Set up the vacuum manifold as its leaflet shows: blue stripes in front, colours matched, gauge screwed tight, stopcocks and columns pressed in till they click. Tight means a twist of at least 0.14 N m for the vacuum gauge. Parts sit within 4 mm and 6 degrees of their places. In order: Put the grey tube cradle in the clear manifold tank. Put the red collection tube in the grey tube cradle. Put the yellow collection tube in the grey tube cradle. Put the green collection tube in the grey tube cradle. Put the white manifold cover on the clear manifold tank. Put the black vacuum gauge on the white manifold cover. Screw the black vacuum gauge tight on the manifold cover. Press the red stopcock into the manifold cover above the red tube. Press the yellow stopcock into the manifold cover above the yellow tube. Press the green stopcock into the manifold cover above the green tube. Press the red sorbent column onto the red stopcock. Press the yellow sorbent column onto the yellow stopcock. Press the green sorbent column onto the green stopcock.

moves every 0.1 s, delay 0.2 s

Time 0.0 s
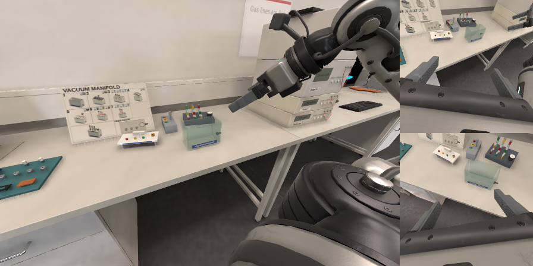C529 R528525340449566555561483577110e608534288 L438510256525546585596503471110e384542192 E453530

hold
B501500498
B502500493
B504500486
B506500478
B507500471
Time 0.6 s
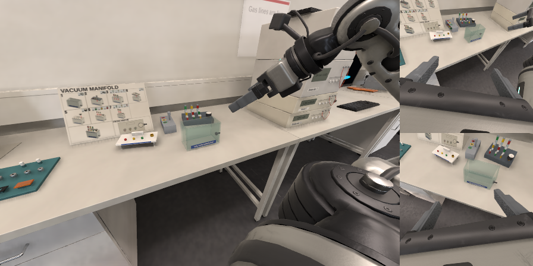C529 R528525340449566555561483577110e608534288 L438510256525546585596503471110e385542191 E453530

B509500464
R501500500 B511499457
L500500501 B513499451
B515499446
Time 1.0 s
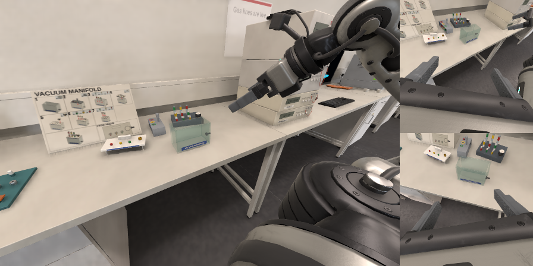C529 R528525340449566555561483577110e607534289 L438510256525546585596503471110e385542190 E453530

B516499440
R500500500 B517499435
R501500500 B518499430
B519499427
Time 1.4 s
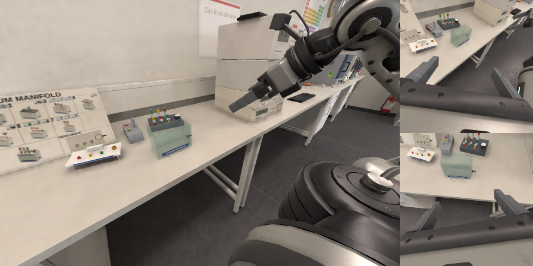C529 R528525340449566555561483577110e607534290 L438510257525546585596503471110e386542188 E453530

B520499423
B521499420
B522498418
B522498417
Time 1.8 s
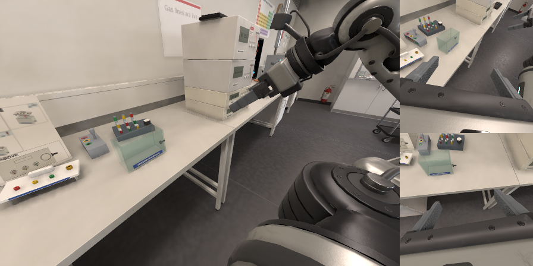C529 R528525340449566555561483577110e607535290 L438510257525546585596503471110e386542188 E453530

L501500501 B522498416
B522498415
B522498416
B522499417
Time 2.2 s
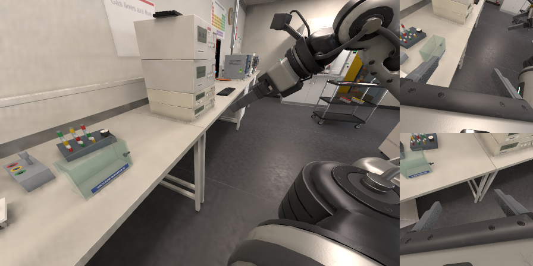C529 R528525340449566555561483577110e607535290 L438510257525546585596503470110e386542187 E453530

B521499419
B521498421
B520498424
B519499427
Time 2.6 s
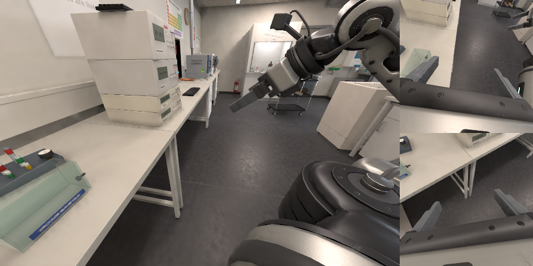C529 R528525340449566555561483577110e607535290 L438510257525546585596503471110e386542188 E453530

B518499431
B517499436
L500500500 B516499441
B514499446
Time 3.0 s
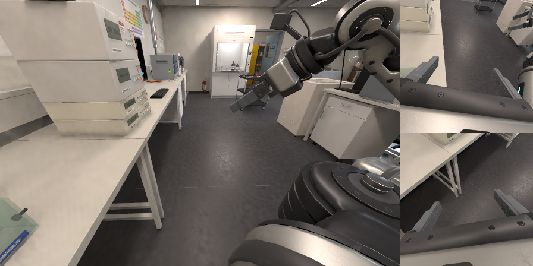C529 R528525340449566555561483577110e607535289 L438510257525546585596503471110e386542189 E453530

B512500452
R500500500 L500500499 B511500459
B509500466
B507500472
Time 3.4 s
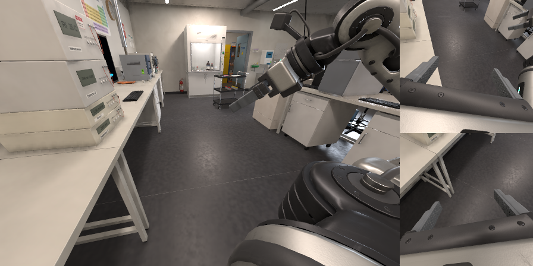C529 R528525340449566555561483577110e607535289 L438510257525546585596503471110e385542190 E453530

R500500500 B505500479
B504500487
R499500500 L499500499 B502500494
hold
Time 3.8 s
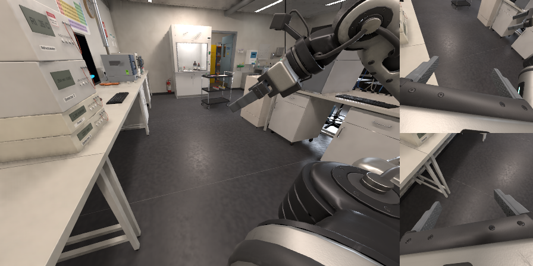C529 R528525340449566555561483577110e608535288 L438510257525546585596503471110e385542191 E453530

hold
hold
hold
hold
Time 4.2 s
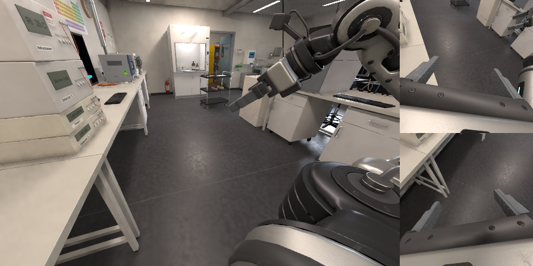C529 R528525340449566555561483577110e608534288 L438510256525546585596503471110e384542192 E453530

E509500
E529499
E557499
E586498
E614497
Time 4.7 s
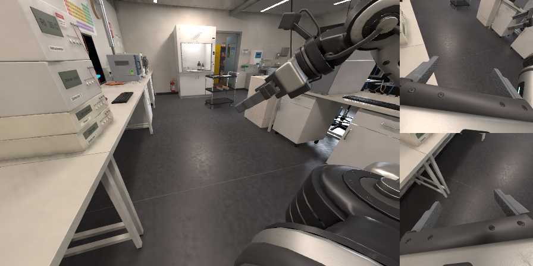C529 R535525338452566559566483573110e611534281 L440510260530546583593503465110e382542199 E457530

E637496
E654496
E664496
E668496
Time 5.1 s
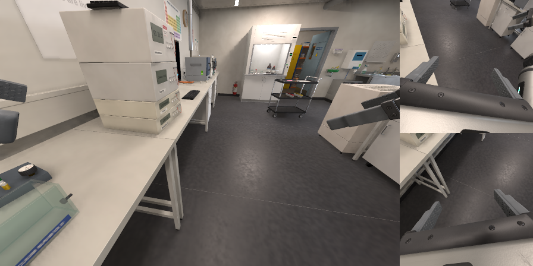C529 R583525308486566574593483533110e623535221 L462510284566546559566503425110e383542257 E485529

E664496
E653496
E636496
E613497
